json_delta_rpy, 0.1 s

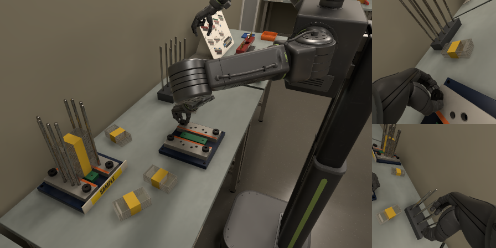R 507 -167 334, 0 0 -100, 92 40 0, 38, tips 13 14 104, 20 65 106, 5 65 105, -8 34 55, -18 33 50. L 468 117 54, 1 0 -100, -92 38 -1, 20, tips 13 -22 104, 20 -55 105, 4 -55 105, -9 -36 47, -18 -36 43. Base. Camera 103 882 691, 33 -72 -61, -91 -42 1

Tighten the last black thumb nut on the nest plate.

{"left": {"rotation": {"roll": 0.0, "pitch": 0.0, "yaw": -4.1}, "grip": 0.07}}
